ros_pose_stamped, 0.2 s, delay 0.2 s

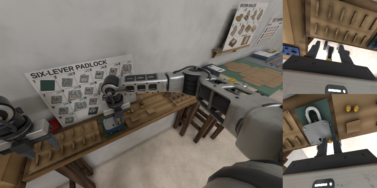R 445 -71 57, 0 0 -100, 3 -100 0, 19. L 412 207 92, 0 0 -100, 6 -100 0, 61. Base. Camera 117 -36 488, 70 -32 -64, -42 -91 0
right_pose: {position: {x: 0.4453, y: -0.0712, z: 0.0573}, orientation: {x: 1.000, y: 0.017, z: 0.001, w: 0.001}}
right_gripper: {position: 0.0194}
left_pose: {position: {x: 0.4116, y: 0.2074, z: 0.0921}, orientation: {x: -1.000, y: -0.030, z: 0.001, w: 0.001}}
left_gripper: {position: 0.0614}
base: {forward: 0.0000, left: 0.0000, turn_left: 0.000}

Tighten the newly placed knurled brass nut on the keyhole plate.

right_pose: {position: {x: 0.4454, y: -0.0710, z: 0.0570}, orientation: {x: 0.931, y: 0.365, z: 0.002, w: 0.000}}
right_gripper: {position: 0.0074}
left_pose: {position: {x: 0.4118, y: 0.2074, z: 0.0919}, orientation: {x: -1.000, y: -0.030, z: 0.001, w: 0.001}}
